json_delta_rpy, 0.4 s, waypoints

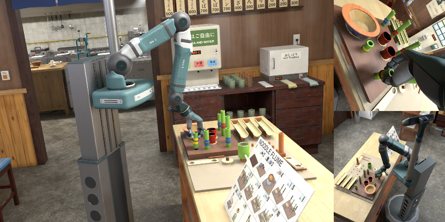R 326 216 113, 4 -17 -98, 63 77 -11, 17, tips 15 30 124, 24 62 125, 6 62 126. Base. Camera 880 -1406 736, -38 88 -27, 92 37 -8

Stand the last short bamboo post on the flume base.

{"arm": {"position": {"x": 1.1, "y": 0.3, "z": -13.6}, "rotation": {"roll": 0.0, "pitch": -0.4, "yaw": 0.0}, "grip": 0.02, "thumb": {"thumb_x": 1.2, "thumb_y": 11.0, "thumb_z": -3.4}, "index": {"index_x": -1.0, "index_y": -5.7, "index_z": -1.7}, "middle": {"middle_x": -0.2, "middle_y": -5.9, "middle_z": -2.2}}}
